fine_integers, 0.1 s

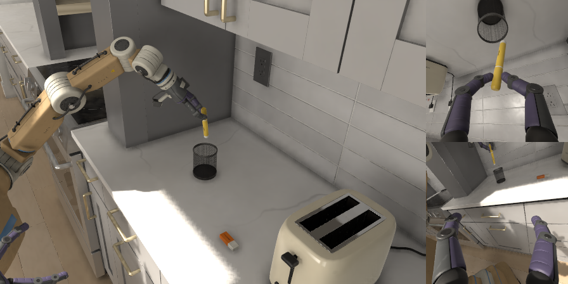R 340 -27 111, 36 90 -26, 82 -43 -37, 126, tips 0 -74 146, 0 74 147. L 593 475 231, 61 28 -75, -34 94 7, 11, tips 0 15 145, 0 -13 146. Camera 797 -495 741, -15 84 -53, 98 19 3
34046,-2693,11075,-18185,-7671,-10667,12610,0,-7440,14611,0,7368,14672,59299,47547,23113,-3859,23963,2483,1122,0,1499,14515,0,-1283,14558

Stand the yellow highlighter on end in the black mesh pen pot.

34049,-2693,11075,-18195,-7676,-10665,12610,0,-7436,14613,0,7360,14675,59246,46802,23205,-5389,23768,1616,0,0,383,14055,0,223,13950
